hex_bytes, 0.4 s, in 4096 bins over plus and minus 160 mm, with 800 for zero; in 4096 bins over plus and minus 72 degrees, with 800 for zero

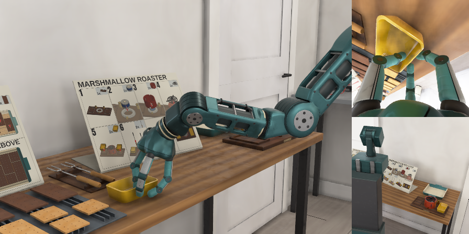R -84 381 981, -32 94 -14, 70 14 -70, 25, tips 0 -20 153, 19 11 152, -18 10 153. Base. Camera 408, 0 20 98, 100 0 0

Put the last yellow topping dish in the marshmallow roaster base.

800800800800800800F038008717F47C17DB80285A7D07F6800800800
